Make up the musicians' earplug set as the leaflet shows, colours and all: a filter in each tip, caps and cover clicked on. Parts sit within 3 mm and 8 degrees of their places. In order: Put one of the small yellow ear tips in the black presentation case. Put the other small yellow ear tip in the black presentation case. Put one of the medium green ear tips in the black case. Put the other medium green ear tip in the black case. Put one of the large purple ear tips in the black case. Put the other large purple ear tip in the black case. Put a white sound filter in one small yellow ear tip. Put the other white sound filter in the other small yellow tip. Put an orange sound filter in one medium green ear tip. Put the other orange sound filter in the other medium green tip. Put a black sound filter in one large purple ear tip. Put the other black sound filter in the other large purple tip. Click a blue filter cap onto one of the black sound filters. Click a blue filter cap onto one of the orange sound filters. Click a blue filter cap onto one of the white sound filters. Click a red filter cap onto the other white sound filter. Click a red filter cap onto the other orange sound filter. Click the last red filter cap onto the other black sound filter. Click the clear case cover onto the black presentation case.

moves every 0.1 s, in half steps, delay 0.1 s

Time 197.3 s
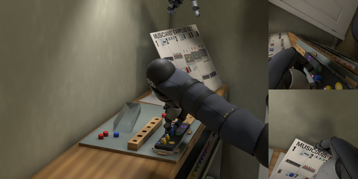C516 R545527604500600500427500568096t515488623i521606624m504606625r487607622l472604602e627503631 L530601511480594528428505431004t515468624i516441625m507456567r490458560l479459554e572578432

hold
hold
L500502500
hold
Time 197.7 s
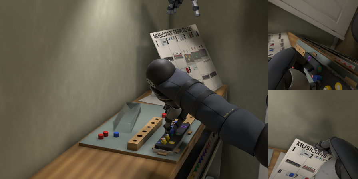C516 R545527604500600500427500568096t515488623i521606624m504606625r487607622l472604602e627503631 L530601511480594528428505431004t515468624i516441625m507456567r490458560l479459554e572578432

L500504500t500496499i501505499m500500501
Lt500495498i501506498
Lt500494498i501507498m500500499r500500499l500500499
Lt501493498i501508497m500500498r500500498l500500498
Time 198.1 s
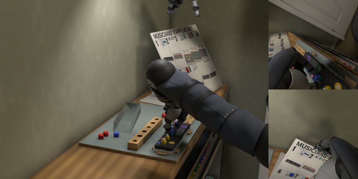C516 R545527604500600500427500568096t515488623i521606624m504606625r487607622l472604602e627503631 L530601511480594528428505431004t514467624i516442625m507456568r490458560l479459554e573578432

Lt501492498i501508497m500500497r499499497
Lt502491498i502509497m500500497l500499498
hold
L500498500m500499498r500500499l500499499
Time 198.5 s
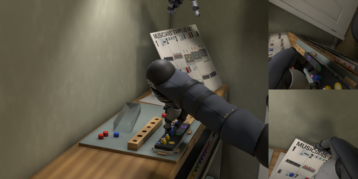C516 R545527604500600500427500568096t515488623i521606624m504606625r487607622l472604602e627503631 L530601511480594528428505431003t514467624i516442625m507456564r490457557l478459552e573578432

L500496500i501509497
L500494500t501493498i500507498
L500494500t501496499i500504499
Lt501497499m500501502r500500501l501501501
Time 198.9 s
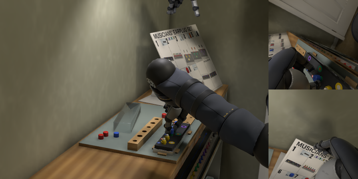C516 R545527604500600500427500568096t515488623i521606624m504606625r487607622l472604602e627503631 L530600511480594528428505431004t515467624i516442625m507455563r490457557l478458551e572578431

L500498500m500501503r500501502l501501502
L500498500m500501503r500501503
Lt500496499i500504499m500500503l500501502
hold
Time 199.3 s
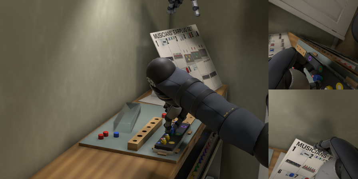C516 R545527604500600500427500568096t515488623i521606624m504606625r487607622l472604602e627503631 L530600511480594528428505431004t515468624i516442625m507456566r490458559l479459553e572578431

L502502500
L502504500
L500504500
L500504500
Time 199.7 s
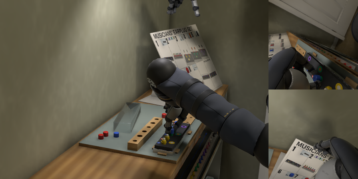C516 R545527604500600500427500568096t515488623i521606624m504606625r487607622l472604602e627503631 L530600511480594528428505431004t515468624i516441626m507456567r490458560l478460554e572578431

L500502500
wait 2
Lt500498499i500502499
Lt500499500i500501500
Lt500501500i500499500
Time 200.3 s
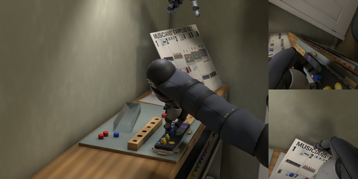C516 R545527604500600500427500568096t515488623i521606624m504606625r487607622l472604602e627503631 L530601511480594528428505431004t515468624i516441626m507456567r490458560l478460554e573578431

Lt500503500i500497500
Lt500504500i499496500
hold
Lt500501500i499496500m500500502r500500502l500500502
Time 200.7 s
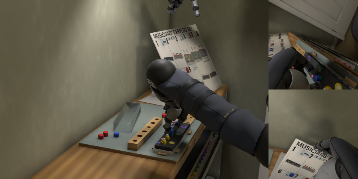C516 R545527604500600500427500568096t515488623i521606624m504606625r487607622l472604602e627503631 L530601511480594528428505431008t515470624i516439626m507456568r490458560l478460554e573578431

Lm500501504l501501502
Ll501501503
Li500499500m499501504r500500502l501501503
Lm499500502r500500502l500500502
